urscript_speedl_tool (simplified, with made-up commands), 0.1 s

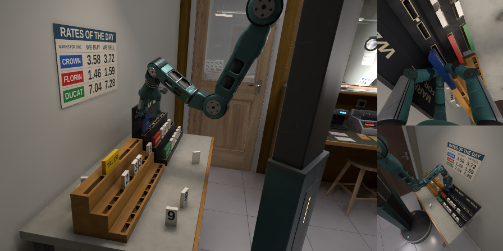R -162 312 1010, -12 99 1, 36 6 -93, 7, tips 0 -8 148, 16 9 153, -8 4 149. Base. Camera 503, 2 31 95, 100 -7 0

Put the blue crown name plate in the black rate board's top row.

speedl(in_tool([0.005, -0.017, 0.053, -0.11, 0.16, 0.08]), a=5)
rq_move(255)
set_thumb([0.000, 0.000, 0.000])
set_index([0.000, 0.000, 0.000])
set_middle([0.000, 0.000, 0.000])
set_base([0.000, 0.000, 0.00])
